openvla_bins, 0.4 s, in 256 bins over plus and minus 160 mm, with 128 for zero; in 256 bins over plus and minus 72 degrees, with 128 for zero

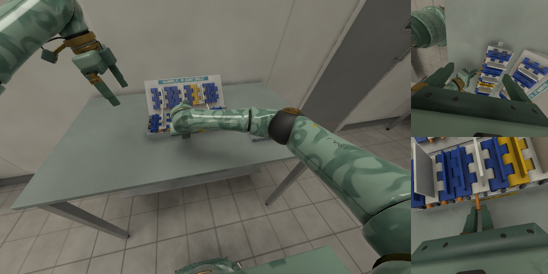R -94 -21 634, -13 17 98, 98 -15 16, 11. L -278 -146 442, 20 65 73, -19 -71 68, 110. Base. Head -11 46. Camera 1343, 0 -70 -72

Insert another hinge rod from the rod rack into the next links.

126 121 135 128 128 128 1 128 128 128 128 128 128 255 128 128 128 128 128
